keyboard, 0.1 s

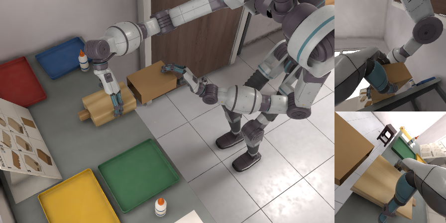R -231 1196 931, -20 98 -2, 53 9 -84, 119, tips 21 -32 141, 30 149 141, 6 151 141. L 34 1203 1100, -98 14 13, 14 99 -1, 67, tips 22 -14 153, 30 -102 154, 6 -103 155. Base. Camera 2030, 3 81 59, 100 -3 0

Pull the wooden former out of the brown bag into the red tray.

R> thumb 0 2 1 index 0 -3 2 middle 0 -3 2 L> x15
